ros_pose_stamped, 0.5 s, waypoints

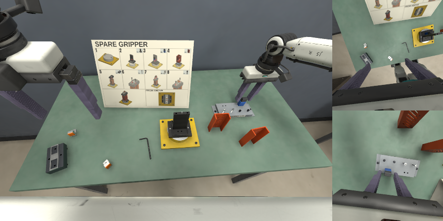R 568 -364 863, 0 0 -100, -8 100 0, 46. L 334 238 1079, 0 0 -100, 0 -100 0, 128. Base. Head 0 54. Camera 143 0 1355, 58 0 -81, 0 -100 0
right_pose: {position: {x: 0.5683, y: -0.3637, z: 0.8629}, orientation: {x: 0.038, y: -0.999, z: 0.000, w: 0.000}}
right_gripper: {position: 0.0459}
left_pose: {position: {x: 0.3336, y: 0.2378, z: 1.0786}, orientation: {x: -1.000, y: 0.000, z: -0.001, w: 0.000}}
left_gripper: {position: 0.1280}
base: {forward: 0.0000, left: 0.0000, turn_left: 0.000}
head: {pan: 0.001, tilt: 0.949}

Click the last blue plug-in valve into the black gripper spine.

right_pose: {position: {x: 0.5680, y: -0.3639, z: 0.8629}, orientation: {x: 0.038, y: -0.999, z: 0.001, w: -0.001}}
right_gripper: {position: 0.0059}
left_pose: {position: {x: 0.3335, y: 0.2378, z: 1.0786}, orientation: {x: -1.000, y: 0.000, z: -0.001, w: 0.000}}
base: {forward: 0.0001, left: 0.0001, turn_left: 0.000}
head: {pan: 0.002, tilt: 0.947}
